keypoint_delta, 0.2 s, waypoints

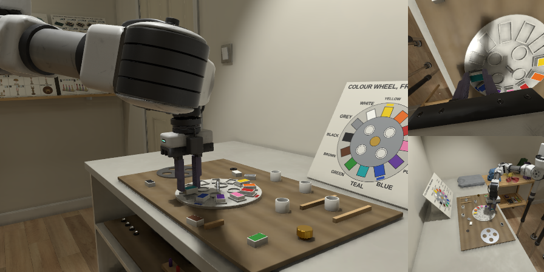R -42 224 742, 0 100 0, 86 0 52, 29. Base. Camera 273, 0 15 99, 100 3 0

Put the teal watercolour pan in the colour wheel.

R500505500525500515475500485 B500500500
